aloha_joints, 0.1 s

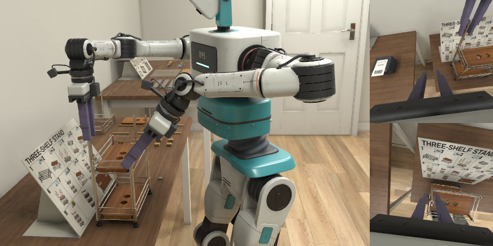R joints 95 0 -84 56 -89 98 -96, 540 16 320, 0 0 -100, -47 -88 0, 28. L joints 116 77 -120 132 69 -48 37, 472 233 304, 57 -29 -77, -46 -89 0, 32. Torso joints 384. Base. Camera 690 1231 729, -34 -89 -31, -93 37 -4
[2.033, 1.338, -2.097, 2.312, 1.196, -0.843, 0.646, 0.25, 1.662, -0.003, -1.471, 0.974, -1.550, 1.704, -1.670, 0.22, 0.384, 0.000, 0.000, 0.000]

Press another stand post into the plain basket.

[2.032, 1.338, -2.097, 2.312, 1.196, -0.843, 0.646, 0.25, 1.729, -0.022, -1.442, 0.926, -1.518, 1.766, -1.690, 0.22, 0.384, 0.000, 0.000, 0.000]
